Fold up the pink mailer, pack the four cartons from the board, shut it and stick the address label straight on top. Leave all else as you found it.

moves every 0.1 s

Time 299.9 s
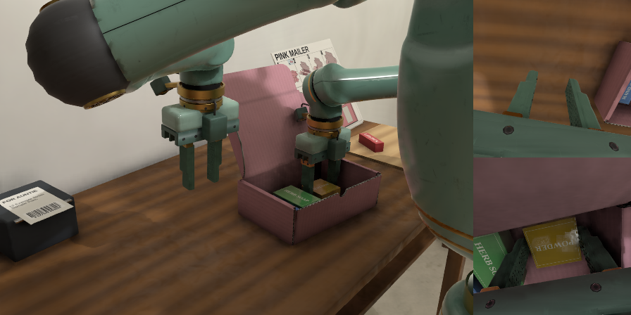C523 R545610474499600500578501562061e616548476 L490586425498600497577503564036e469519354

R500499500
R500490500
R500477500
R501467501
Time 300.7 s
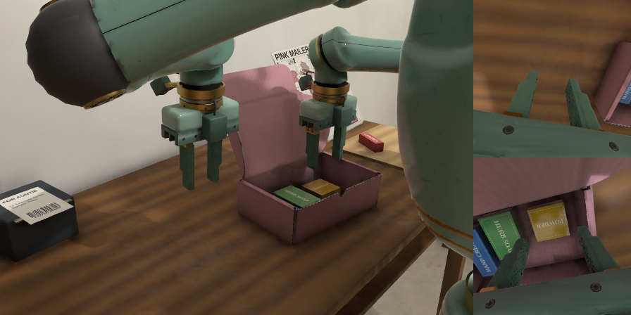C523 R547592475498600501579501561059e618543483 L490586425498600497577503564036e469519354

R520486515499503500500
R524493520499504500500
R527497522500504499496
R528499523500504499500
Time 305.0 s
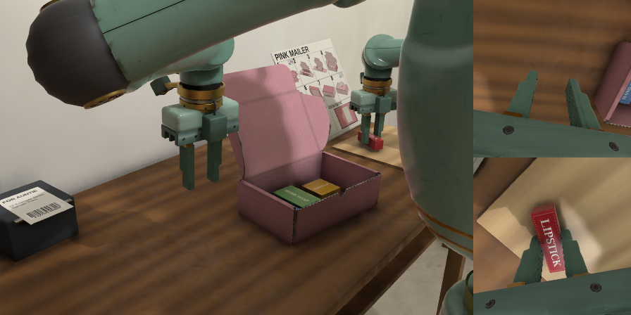C523 R586604539499600501595501531023e640538494 L490586425498600497577503564036e469519354

R501468493500494500500
R500474489500491500500
R500479486499487500500
R500483483499484500500
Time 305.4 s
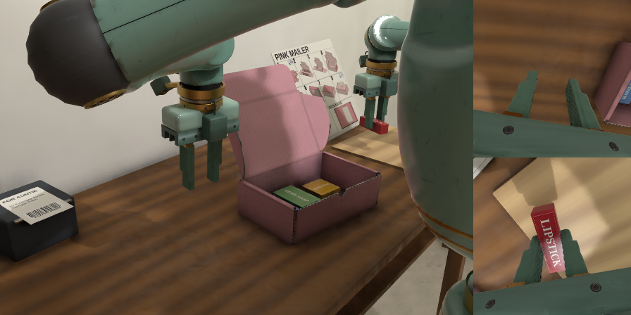C523 R586594534498600501589501545023e647536495 L490586425498600497577503564036e469519354

R500486481499482500500
R499488479499481500500
R498490478500481500500
R497493477500481500500
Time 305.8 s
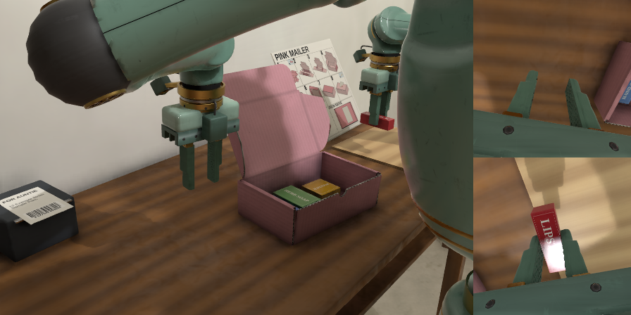C523 R585589526498600501574501568023e651536495 L490586425498600497577503564036e469519354

R496495476500481499500
R494497475499481499500
R493498473499481500500
R493499472499481500500
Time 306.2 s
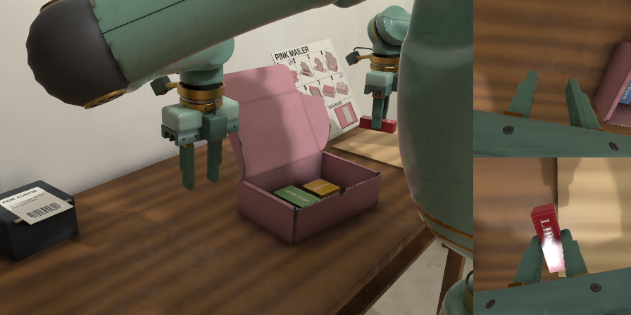C523 R583588515498600500552501585023e652537495 L490586425498600497577504564036e469519354

R493499473500481500500
R493499473500481500500
R493499473500481500500
R493498473500481500500
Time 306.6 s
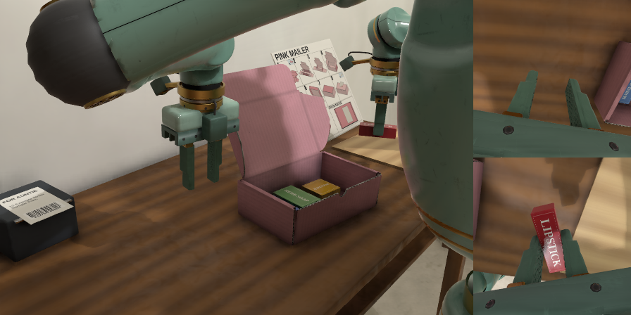C523 R579588504499600500527501596023e652539494 L490586425498600497577504564036e469519354

R493499473500481500500
R491499473499481500500
R490500474499481500500
R488499476500481500500
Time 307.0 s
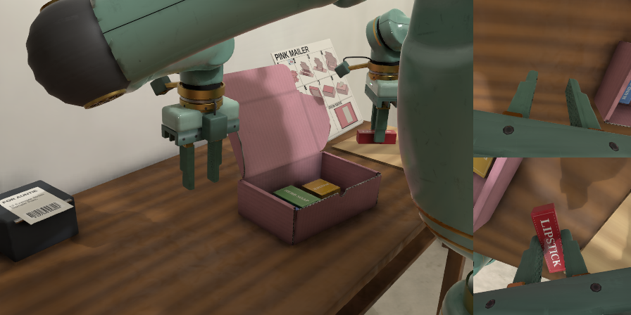C523 R575588493499600499499501600023e649540493 L490586425498600497577504564036e469519354

R487500475500481500500
R486499476500481500500e484507494
R486499475500481500500
R486499476500482500500
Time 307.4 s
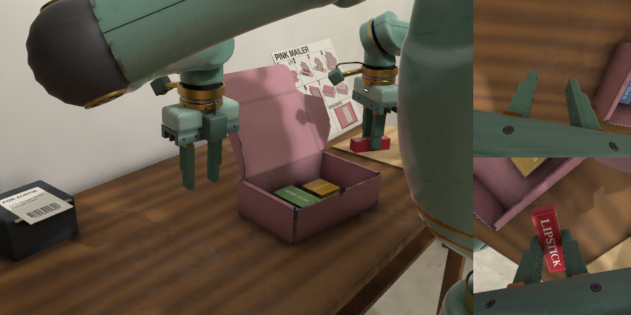C523 R569588483499600499472501596023e642543490 L490586425498600497577504564036e469519354

R486500476500482500500
R486500476500482500500
R485500476500483500500
R483501476500485500500
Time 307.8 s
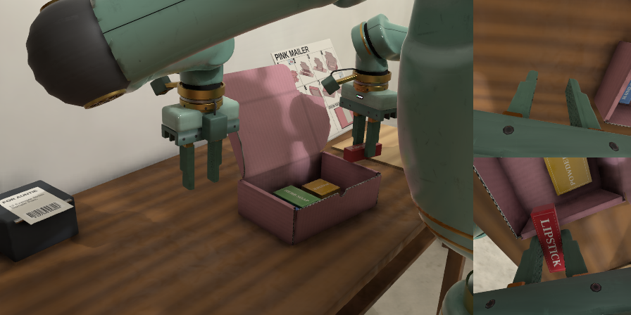C523 R563588473500600499449501586023e635544488 L490586425498600497577504564036e469519354

R481503476500488500500
R480505476500491500500
R481510479500495501500e481510484
R485516482499497501500e486512482
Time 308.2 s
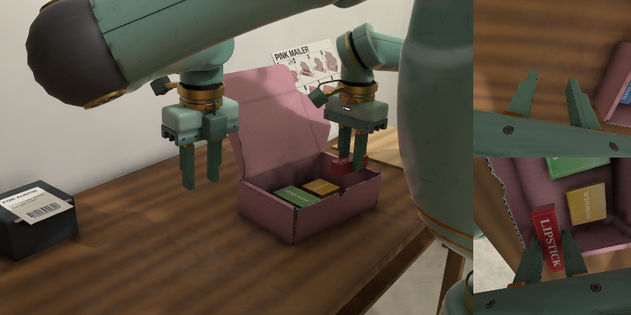C523 R556590464500600499440501580023e625546483 L490586425498600497577504564036e469519354

R490523488e493513482
R494529494500499500500
R497534498
R499534499
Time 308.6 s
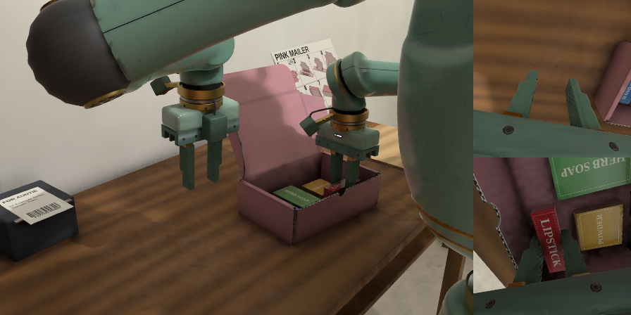C523 R552604461501600498438502578023e623551476 L490586425498600497577504564036e469519354

R500524500
R501512501
R501505500
hold
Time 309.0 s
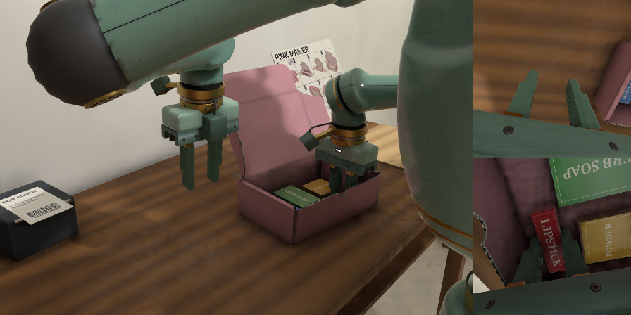C523 R552609461500600498438502579023e624553474 L490586425498600497577503564036e469519354

hold
hold
R501500501500500500515
R501500501500500500506
R500500500
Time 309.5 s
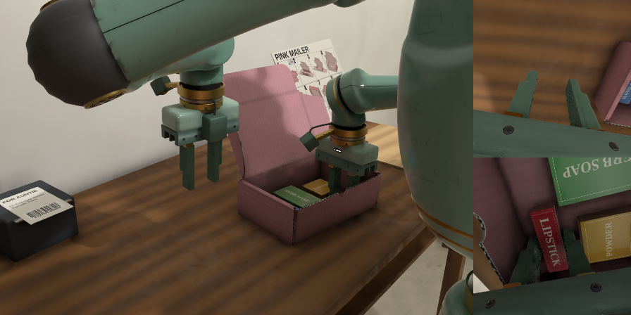C523 R552609461500600498438502579029e624553474 L490586425498600497577503564036e469519354

hold
R500493500
R501482500
R501473500
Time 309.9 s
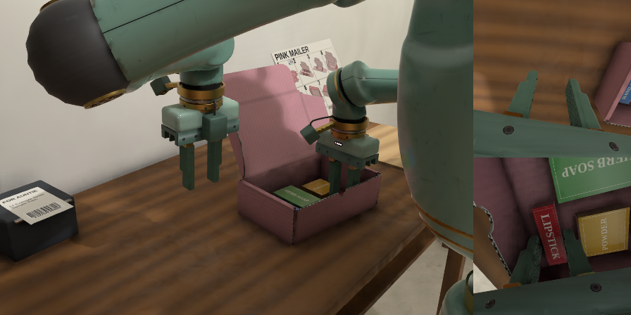C523 R552605461500600498438501579029e624552475 L490586425498600497577503564036e469519354

R501471501500500501500
R502471504498501501497 L505500501
R504472506497502501507 L513502503
R505475509495503502497 L520503506499500499500
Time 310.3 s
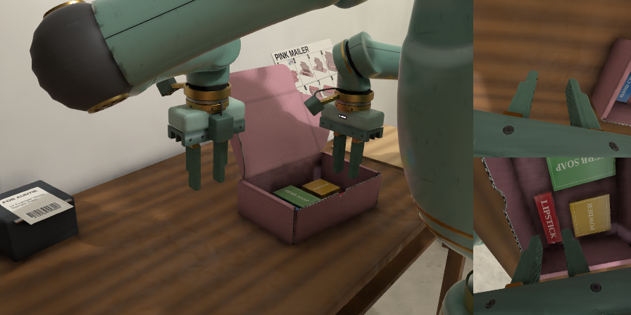C523 R554593463498600496439502580024e625548480 L494586426498600497577503564036e470521355

R507479512494503503500 L522504506
R508483516492503504497 L521504506499500499500
R510488519491504505500e523501507 L521504506
R511493521491505505496 L522503506499500499503
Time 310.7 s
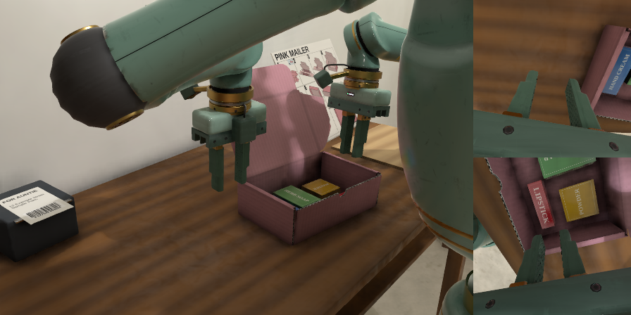C523 R557586471491598485444507582016e632547485 L503588429499600496577503564036e471526361

R512497523490505506500 L523503506
R512497524490505506496 L522503506499499499500
R512498524490505506500 L522504507
R511497524490505506497 L521504507500500499497
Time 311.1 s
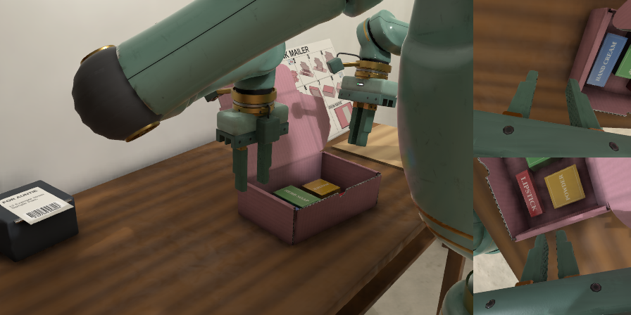C523 R562585481481594472449515584008e643547487 L512590431500600495576503564036e473532367

R511497524490505506500 L521504507
R510497524490506506500 L520505507
R508497524490506506500 L518507507
R504497523489506506500 L515510506
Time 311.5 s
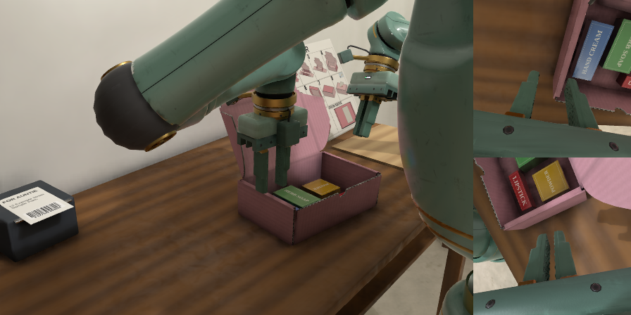C523 R567584492470587460454523586008e650546487 L520592434501600495577503564033e476537373

R499497523488506507500 L511513505
R494498523487507508492 L507517503
R491497523487507508500 L504519501
R489497522487507508500 L503521500
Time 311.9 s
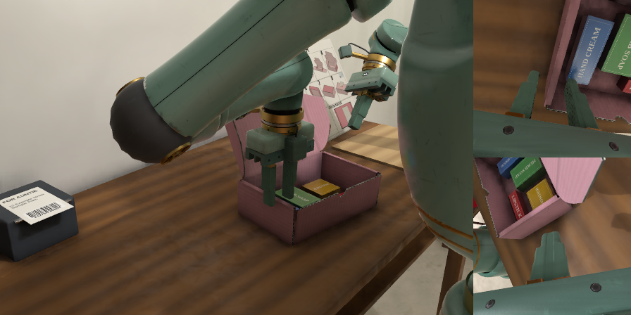C523 R565584502457574448459535584000e648546488 L522600436501600495577503564033e480542375

R488497522487507508500 L502521500
R486498522488507507500 L501517500500500500500
R484498521489506507500 L500508499
R487498515491505505500
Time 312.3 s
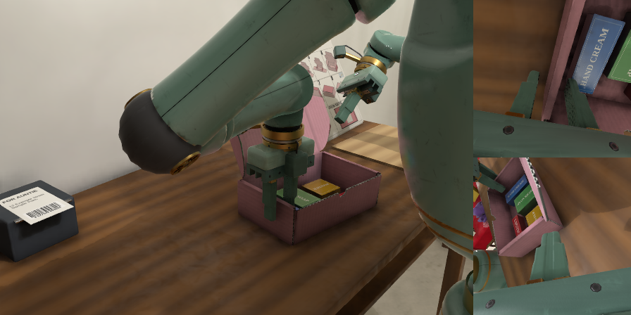C523 R559584511445558440462546580000e639544489 L523605436501600494577503564033e482544374

R493499506
hold
hold
hold
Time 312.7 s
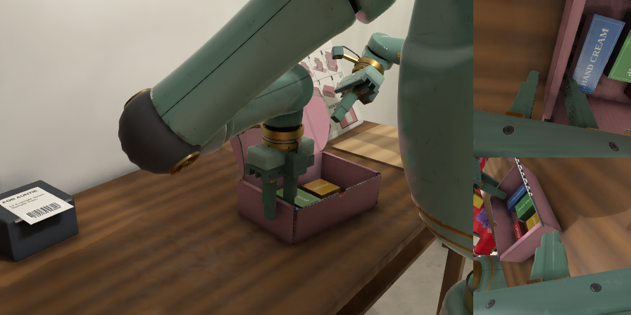C523 R558584512444557440463547580000e636543490 L523605435501600495577503564033e482544374

L500500500500500500467
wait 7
L501501500
L501502500
L500504500
